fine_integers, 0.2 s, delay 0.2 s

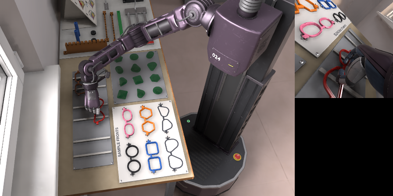R 466 -352 13, 0 0 -100, 63 78 0, 10, tips 15 22 91, 15 52 92, 6 37 57, -8 34 51, -18 34 46. Base. Camera 850 285 1119, -43 -39 -82, -67 74 1
46590,-35241,1271,-10452,-29624,4,978,1457,2222,9055,1470,5241,9222,561,3681,5723,-794,3401,5093,-1776,3399,4610,0,0,0

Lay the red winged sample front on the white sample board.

45503,-33530,3050,-10451,-29622,8,694,1438,2349,8957,1579,4931,9064,559,3682,5714,-798,3402,5082,-1764,3408,4611,-3,-7,5
